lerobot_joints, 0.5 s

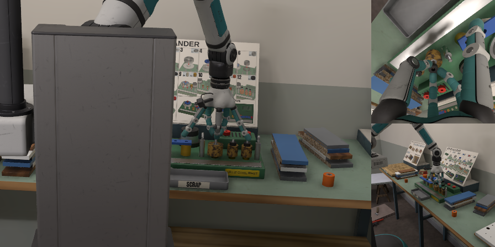R joints 39 43 102 0 35 -31, 474 -335 80, 0 0 -100, 99 -13 0, 18, tips 0 -17 146, 99 -32 141, 10 14 146, -10 14 146, -96 -31 143. Torso joints 830. Base. Camera -1178 -19 646, 94 -12 -31, -11 -99 5
{"j1.pos": 39.0, "j2.pos": 43.0, "j3.pos": 102.4, "j4.pos": -0.2, "j5.pos": 34.6, "j6.pos": -31.5, "grip.pos": 11, "thumb_x.pos": 0.0, "thumb_y.pos": -16.5, "thumb_z.pos": 145.9, "index_x.pos": 99.3, "index_y.pos": -31.8, "index_z.pos": 140.5, "middle_x.pos": 10.0, "middle_y.pos": 14.1, "middle_z.pos": 145.9, "ring_x.pos": -10.2, "ring_y.pos": 13.9, "ring_z.pos": 145.9, "little_x.pos": -95.6, "little_y.pos": -30.8, "little_z.pos": 142.8, "t1.pos": 830.0, "forward.pos": 0.0, "left.pos": 0.0, "turn_left.pos": 0.0}

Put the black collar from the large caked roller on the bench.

{"j1.pos": 47.5, "j2.pos": 42.5, "j3.pos": 104.3, "j4.pos": -0.2, "j5.pos": 33.2, "j6.pos": -41.9, "grip.pos": 2, "thumb_x.pos": 0.0, "thumb_y.pos": -11.4, "thumb_z.pos": 143.4, "index_x.pos": 99.6, "index_y.pos": -32.2, "index_z.pos": 140.5, "middle_x.pos": 7.9, "middle_y.pos": 10.1, "middle_z.pos": 143.7, "ring_x.pos": -7.3, "ring_y.pos": 10.8, "ring_z.pos": 143.8, "little_x.pos": -100.2, "little_y.pos": -32.3, "little_z.pos": 139.3, "t1.pos": 830.0, "forward.pos": 0.0, "left.pos": 0.0, "turn_left.pos": 0.0}
